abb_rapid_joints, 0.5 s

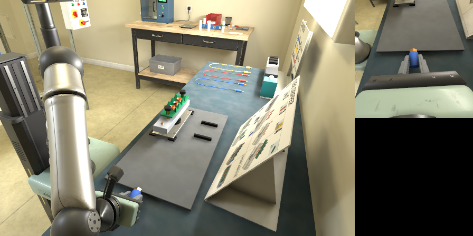R joints 17 24 -27 103 42 100 30, 419 -128 31, -6 78 -62, 100 7 0, 23. Torso joints 319. Camera 663 -438 529, -31 78 -54, 92 38 2
MoveAbsJ [16.7,24.3,-26.7,103.1,41.8,99.6,30.4], vmax, fine, tool0;
g_MoveTo 23.5;
Set_torso [318.9];

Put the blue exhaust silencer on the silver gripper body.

MoveAbsJ [10.1,14.1,-26.3,105.5,34.3,91.0,32.5], vmax, fine, tool0;
g_MoveTo 11.6;
